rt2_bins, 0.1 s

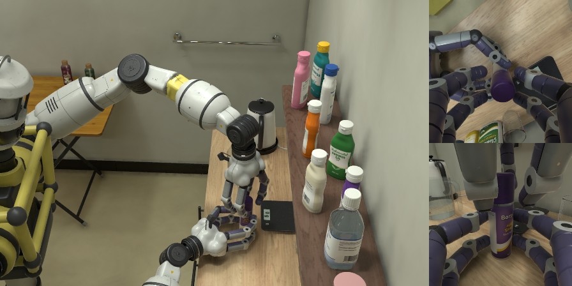R 845 95 62, 81 57 -10, 57 -82 0, 40, tips 30 -32 234, 29 34 234, -29 34 234, -29 -33 234. L 847 94 148, 7 2 -100, 69 72 6, 51, tips 30 38 235, 29 -38 235, -29 -38 235, -29 39 234. Camera 603 -1270 1439, 7 80 -59, 100 -9 0

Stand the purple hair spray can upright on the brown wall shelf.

0 128 128 128 128 128 128 223 128 128 128 128 128 128 128 128 128 128 128 128 128 128 133 128 128 128 191 128 128 128 128 128 128 128 128 128 128 128 128
